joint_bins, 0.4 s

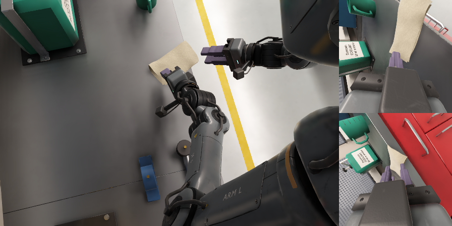R joints -37 5 -51 69 67 13 135, 111 -136 43, 83 -21 -51, -44 32 -84, 27. L joints 27 21 -117 83 32 -21 -43, 239 -66 47, 42 -65 -63, -41 48 -78, 0. Torso joints 735. Base. Camera 228 302 875, -1 -28 -96, -100 -4 2

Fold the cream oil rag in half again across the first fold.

129 159 117 134 113 142 125 93 126 118 135 125 128 105 124 0 128 128 128 128
